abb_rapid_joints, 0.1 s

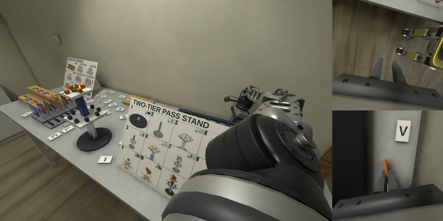R joints 121 110 -133 33 -69 76 -97, 93 -761 798, 24 9 -97, 34 -94 0, 5. L joints 123 47 -96 119 121 -85 -15, 341 124 1076, 1 -17 -98, -100 -5 0, 26. Torso joints 377. Base. Head -58 33. Camera 87 -76 1271, 45 -71 -54, -85 -53 0
T_ROB_R: MoveAbsJ [120.7,109.7,-132.5,33.3,-69.0,75.8,-97.1], vmax, fine, tool0;
T_ROB_R: g_MoveTo 5.5;
T_ROB_L: MoveAbsJ [122.9,47.0,-96.2,118.9,120.9,-85.3,-15.4], vmax, fine, tool0;
T_ROB_L: g_MoveTo 25.8;
Set_torso [376.9];
Set_base [0.0,0.0,0.0];
Set_head [-58.0,32.8];

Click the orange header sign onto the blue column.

T_ROB_R: MoveAbsJ [120.3,109.7,-132.2,33.5,-69.0,75.9,-97.0], vmax, fine, tool0;
T_ROB_R: g_MoveTo 0.0;
